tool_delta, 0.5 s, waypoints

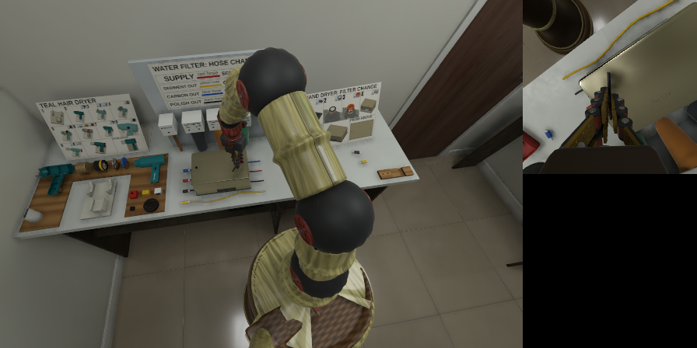R -105 828 556, 0 100 0, -92 0 38, 4. Head -32 59. Camera 993, 0 86 51, 100 0 0

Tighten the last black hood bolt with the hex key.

R500500506500500501496
